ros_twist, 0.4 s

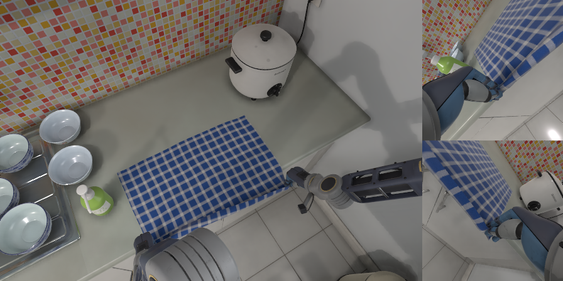R 640 -288 873, 0 1 -100, 100 0 0, 0, tips 11 41 104, 19 43 106, 3 42 106, -10 39 103. L 689 210 872, -1 -3 -100, -100 2 1, 0, tips 13 -34 105, 18 -44 106, 4 -41 105, -11 -39 103. Camera 503 102 1759, 42 -23 -88, -49 -87 0

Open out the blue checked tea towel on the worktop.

right_twist: {linear: {x: 0.075, y: -0.003, z: 0.111}, angular: {x: -0.01, y: -0.18, z: 0.00}}
right_gripper: {position: 0.000}
right_thumb: {thumb_x: 0.000, thumb_y: 0.000, thumb_z: 0.000}
right_index: {index_x: 0.000, index_y: 0.000, index_z: 0.000}
right_middle: {middle_x: 0.000, middle_y: 0.000, middle_z: 0.000}
right_ring: {ring_x: 0.000, ring_y: 0.000, ring_z: 0.000}
left_twist: {linear: {x: 0.048, y: 0.000, z: 0.068}, angular: {x: 0.00, y: -0.18, z: 0.00}}
left_gripper: {position: 0.000}
left_thumb: {thumb_x: 0.000, thumb_y: 0.000, thumb_z: 0.000}
left_index: {index_x: 0.000, index_y: 0.000, index_z: 0.000}
left_middle: {middle_x: 0.000, middle_y: 0.000, middle_z: 0.000}
left_ring: {ring_x: 0.000, ring_y: 0.000, ring_z: 0.000}
